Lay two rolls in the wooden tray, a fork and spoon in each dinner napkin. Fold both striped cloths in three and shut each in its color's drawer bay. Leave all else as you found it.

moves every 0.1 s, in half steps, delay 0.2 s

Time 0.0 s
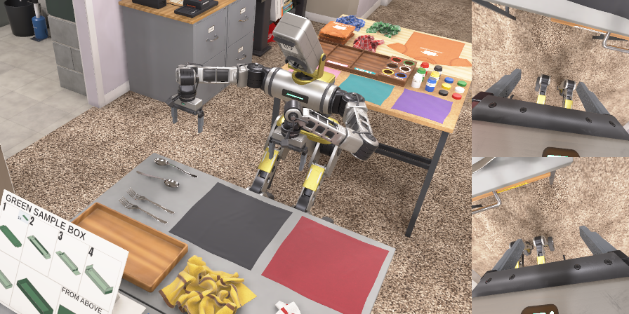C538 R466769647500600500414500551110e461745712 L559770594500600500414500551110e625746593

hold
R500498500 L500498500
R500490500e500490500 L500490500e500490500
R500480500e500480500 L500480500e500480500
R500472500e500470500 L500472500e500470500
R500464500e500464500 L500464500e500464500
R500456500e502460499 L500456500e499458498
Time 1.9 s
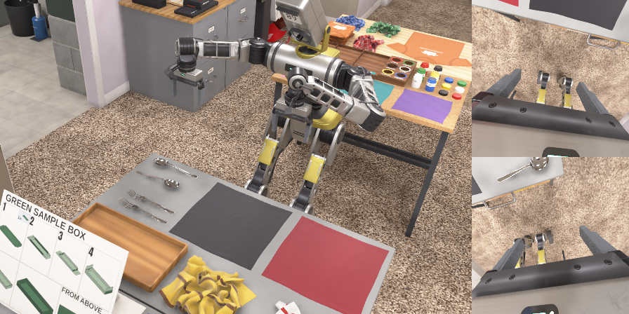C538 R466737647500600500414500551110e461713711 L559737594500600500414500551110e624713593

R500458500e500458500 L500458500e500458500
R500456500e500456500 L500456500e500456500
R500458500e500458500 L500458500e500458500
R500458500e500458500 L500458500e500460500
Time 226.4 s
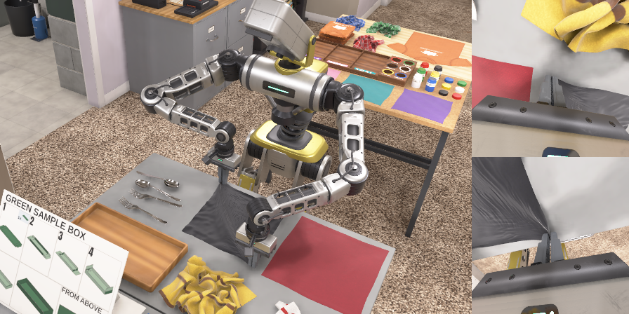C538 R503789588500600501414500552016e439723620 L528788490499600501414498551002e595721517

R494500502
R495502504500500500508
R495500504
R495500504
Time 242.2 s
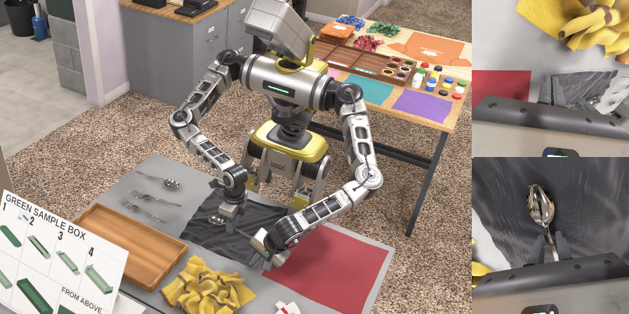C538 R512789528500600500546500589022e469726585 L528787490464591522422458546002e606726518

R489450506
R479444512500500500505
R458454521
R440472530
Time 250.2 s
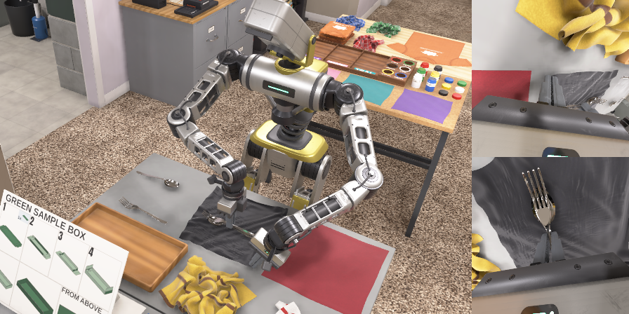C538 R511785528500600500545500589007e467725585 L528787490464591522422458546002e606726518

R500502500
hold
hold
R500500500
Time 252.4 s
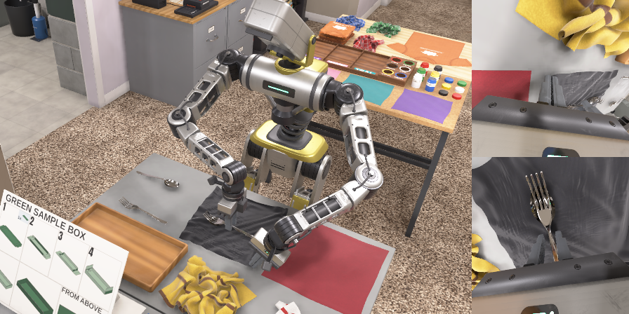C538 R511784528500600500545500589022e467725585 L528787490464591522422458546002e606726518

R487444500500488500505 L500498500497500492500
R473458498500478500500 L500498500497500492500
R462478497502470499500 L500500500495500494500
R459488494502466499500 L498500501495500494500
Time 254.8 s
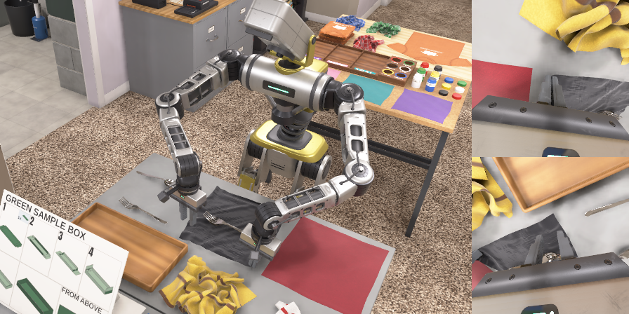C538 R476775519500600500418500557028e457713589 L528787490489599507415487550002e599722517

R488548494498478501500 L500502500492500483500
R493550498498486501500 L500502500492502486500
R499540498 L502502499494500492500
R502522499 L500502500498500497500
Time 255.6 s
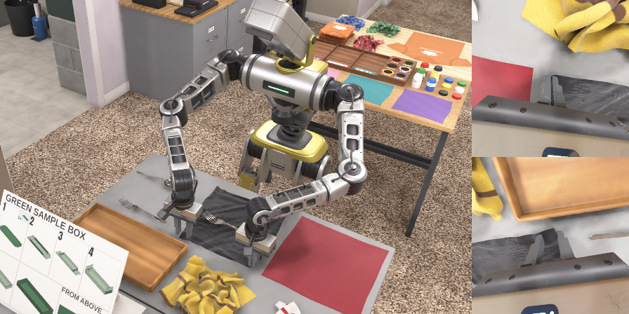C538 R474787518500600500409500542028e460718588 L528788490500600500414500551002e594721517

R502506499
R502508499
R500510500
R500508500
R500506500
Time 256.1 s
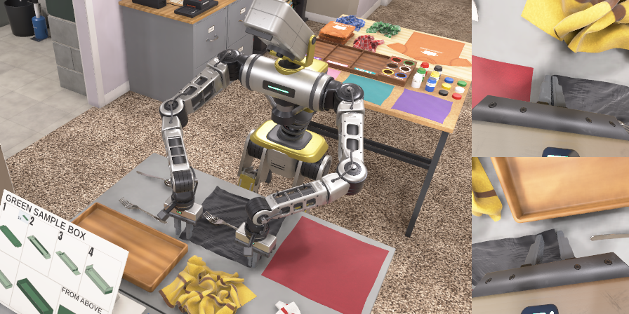C538 R474788518500600500409500542028e461719588 L528788490500600500414500551002e594721517

hold
hold
hold
R500502500
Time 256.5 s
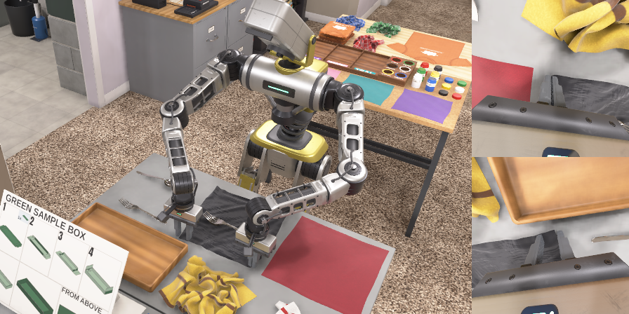C538 R474789518500600500409500542028e461720588 L528788490500600500414500551002e594721517

R500504500
R500506500
R500508500
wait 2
R500508500503500500494
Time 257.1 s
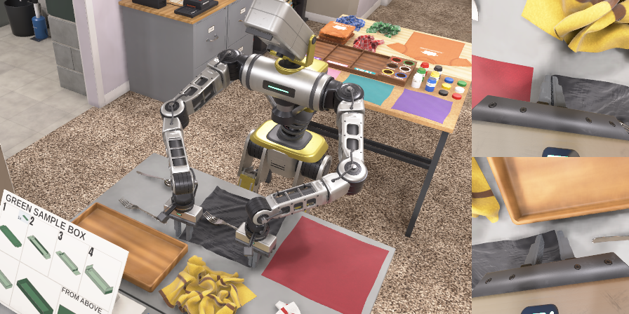C538 R474790518500600499409500542027e461720588 L528788490500600500414500551002e594721517

hold
R498508501
hold
R497506502500502500496
hold
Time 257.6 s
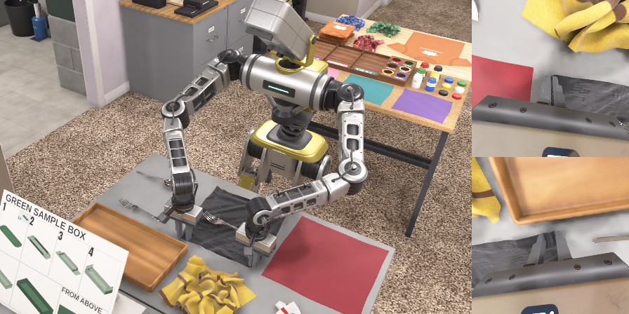C538 R474790518500600500409500542022e462720587 L528788490500600500414500551002e594721517

R497508502501500502500
hold
R497508502501500502495
hold
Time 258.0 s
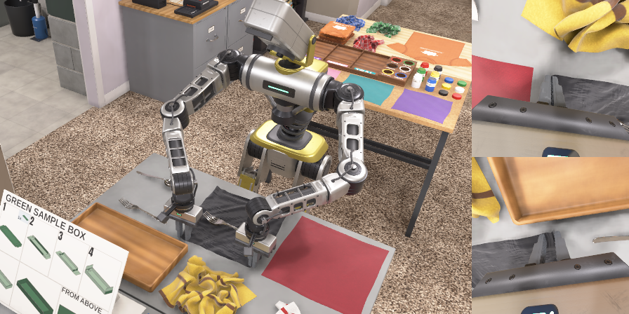C538 R474790518500600500409501542018e461720587 L528788490500600500414500551002e594721517

R495508504
hold
R495508504501500502496
hold
hold
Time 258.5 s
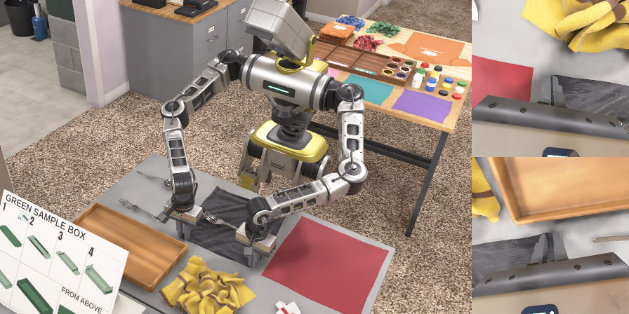C538 R474790518500600499409501542008e461720588 L528788490500600500414500551002e594721517

hold
R497506502503502500497
R495508504
R497508502500500500505
hold
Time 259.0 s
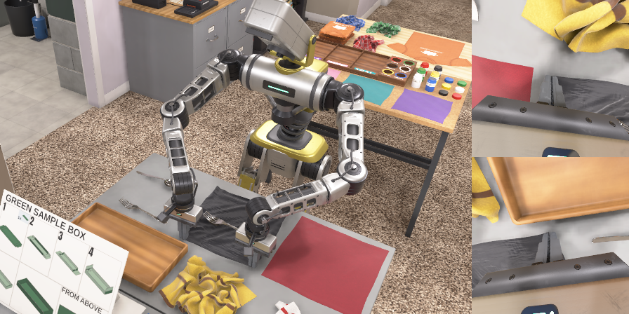C538 R474790518500600500410500543002e461720588 L528788490500600500414500551002e594721517

R497508502501500502495
R498508504
hold
hold
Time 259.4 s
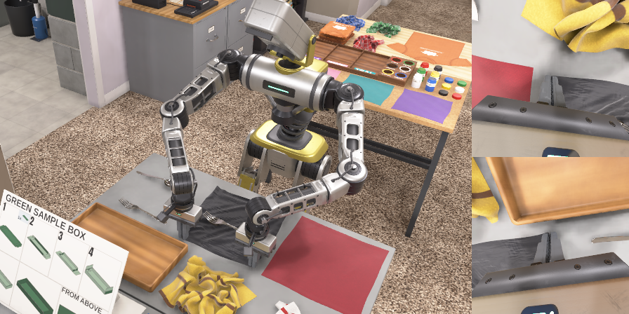C538 R474790518500600499409500542002e461720588 L528788490500600500414500551002e594721517

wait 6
R494500505502502499500 L498498501500496500500
R492492506502504499500 L497496502500492500500
R493480508501504502500 L498490507499492498500
R495470509500504503500 L499482508499492498500
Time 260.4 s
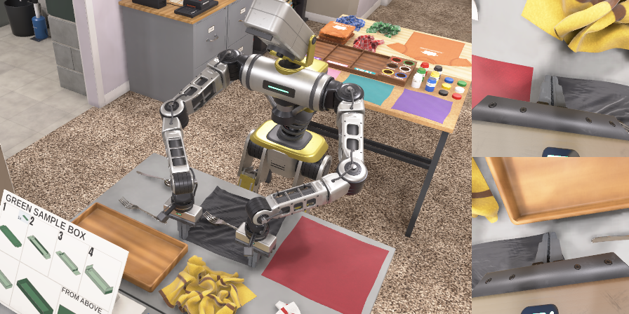C538 R473789519501600500410501543002e460719589 L528788490499600500413499549002e594721517

R497468512497504502500 L501476512498494501500
R503468513494502502500 L506474513495498504500
R504470515492500506500 L508474514489500506500
R508474517491500507500 L510472515488500507500e533484494
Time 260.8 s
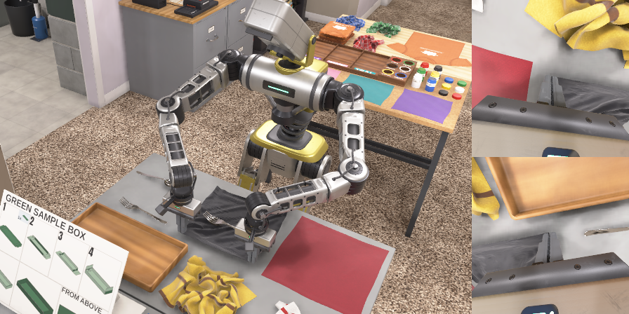C538 R472783521499600498411500545002e455716592 L528783493499600499411499545002e597720516

R508476519489500506500 L510472515488500507500
R508476519488500507500 L511476517488500507500
R509478521488500507500 L513478520489500506500
R510480523491500507500 L513478523489500506500
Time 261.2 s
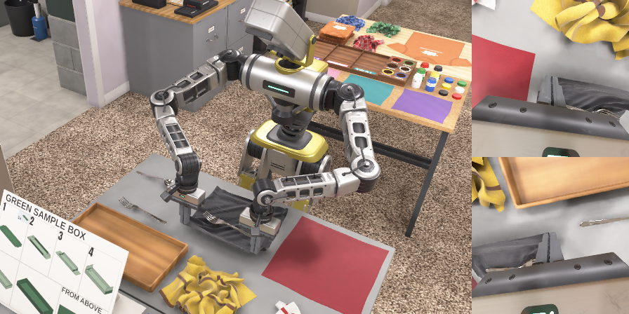C538 R474777525494599490411500545002e449714597 L529777496493599490411499545002e605717515

R510482523491500507500 L513482523487500506500
R511484524488500507500 L514486524487500506500
R511490527488500507500 L514492527488500507500
R512496528486502508500 L514496527488498507500
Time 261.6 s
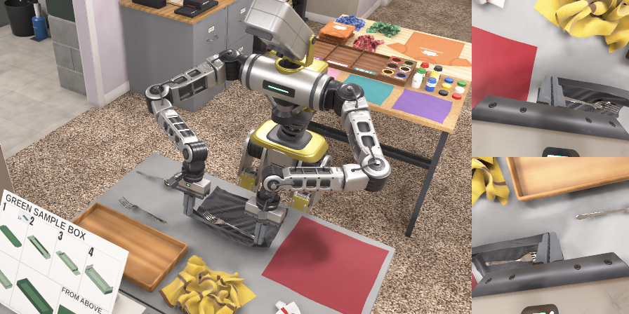C538 R477773529489598481411499545002e445712602 L532773501488597480411498546002e612716516

R514500527486502508500 L515500529488498507500
R515502529486500508500 L517502528486500508500
R515502529487500510500 L515504526485500507500
R514504527487500510500 L515504526485500507500
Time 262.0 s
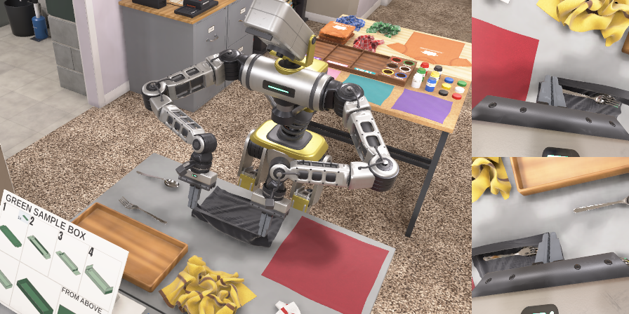C538 R480772535483594471411498546002e442712607 L535772508482594471411497546002e618717517

R511508527486500508500 L514508524483500508500
R510514525486500508500 L513512523485500510500
R509518521486500508500 L512518521486500508500e513510507
R509524518486500508500 L509524518488500507500
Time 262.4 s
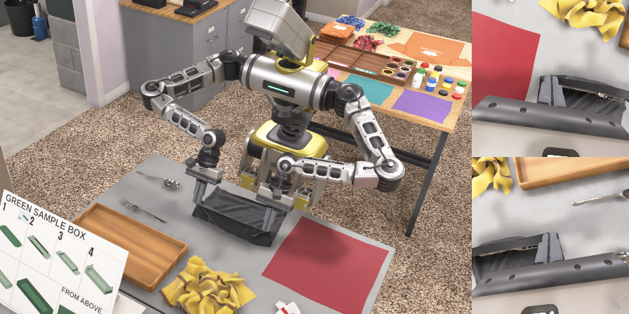C538 R483773542477589461411497546002e441715610 L538773513476588460411497546002e622720519

R508526517489502509500 L510526515489500506500
R508528517491502507500 L510528515489498506500
R507528515492500506500 L508530514491498505500
R504530512491500505500 L506530511492500503500
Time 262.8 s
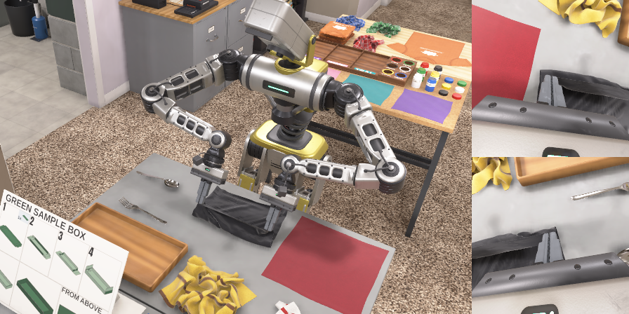C538 R485778545471583453412496547002e442720611 L540778517471583452412496547002e624723521

R502526509 L505524506492500503500
R502518506497500502500 L504518505
R501510504 L501510502
hold
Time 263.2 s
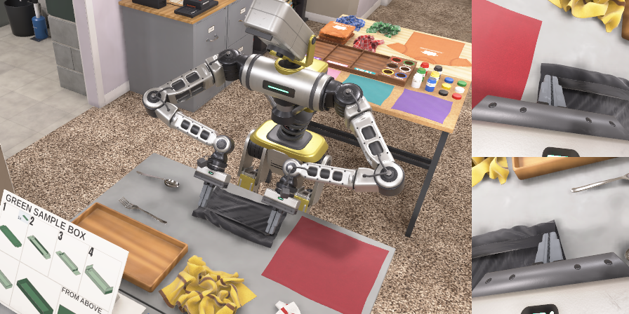C538 R486784548469580448412496547002e443724612 L542784520468579448412495546002e625727523

L502502499
hold
hold
hold
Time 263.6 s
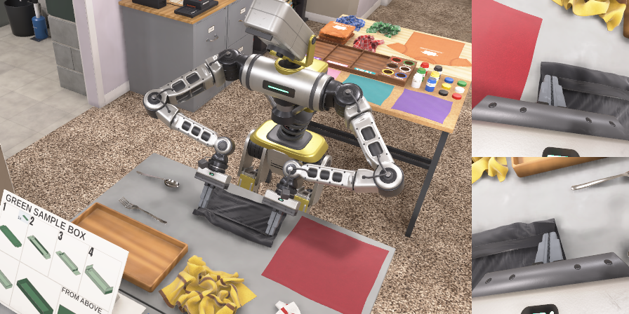C538 R486785548469579448412496547002e443724612 L542785520468579448412495547002e625728523

hold
R500502500 L500500500497500500500
R500504500498500501500 L498502501
R503506500 L498506504498500501500
R506506501497500502500 L499506506498500501500
R507506499 L498506507497500502500
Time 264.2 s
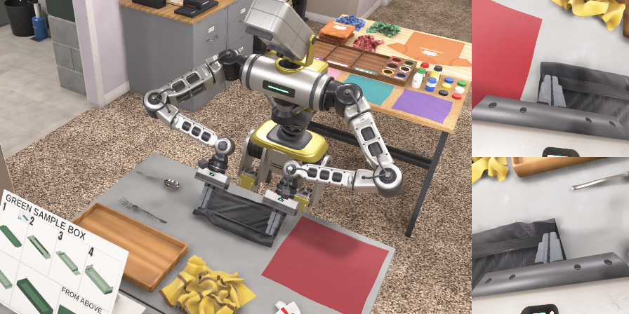C538 R487785548468579447412496546002e443724612 L541785520468578447412496547002e625728523

R508506501498500501500 L498506507
R506506501498500501500 L498504504498500501500
R503504500498500501500 L498502501498500501500
L498502501
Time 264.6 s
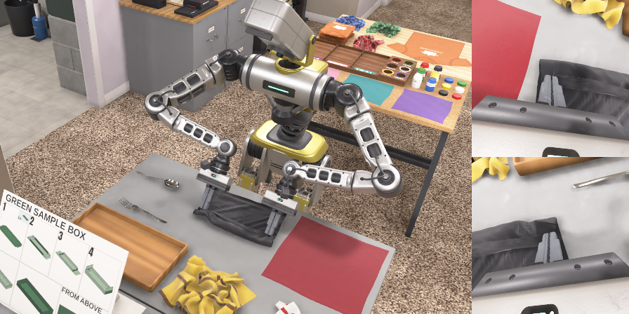C538 R488787548467577446412495547002e445726611 L541787521467577445412495547002e624730524

hold
hold
hold
hold
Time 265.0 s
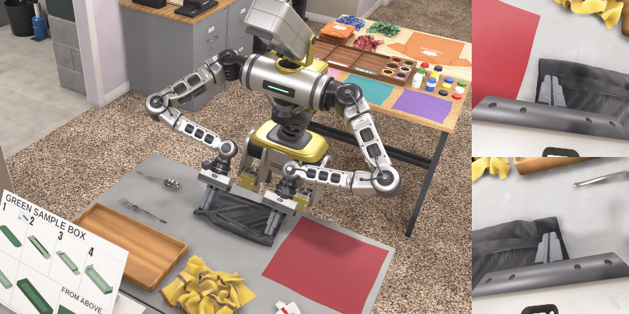C538 R488787548467577445412495547002e445726611 L541787521467577445412495547002e624730524

R500502500
R500502500500500500514 L500500500500500500514
R498500501500500500505 L502500499500500500505
R498500501500500500504 L504500499499500498507
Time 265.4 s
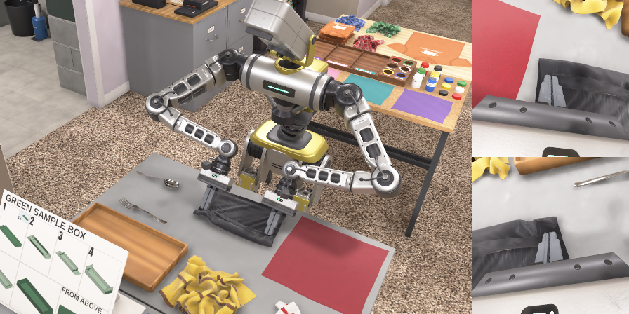C538 R488787548467577445412495547002e445726611 L541787521467577445412495547002e624730524

R497500502 L504500499
R495500504500500500507 L504500499500500500513
R495500504 L506500498
R497500502500500500504 L506500498500500500504
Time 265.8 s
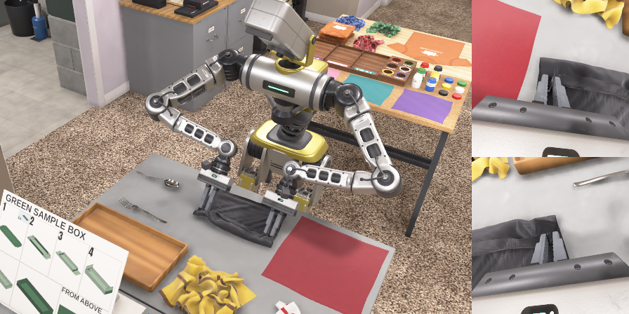C538 R488787549467577445412495547018e444726612 L542787521467576445412496547018e625730524

R498500501
R498500501
hold
hold
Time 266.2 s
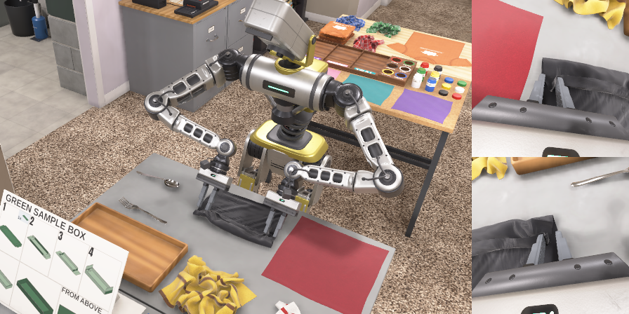C538 R487787549467577445412495547022e444726613 L543787521467576445412496547022e626730524

hold
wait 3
R505488509500500500505 L506488508500500500505
R508474519500500500504 L511476517
R513464533 L521464529502500499500e508486497
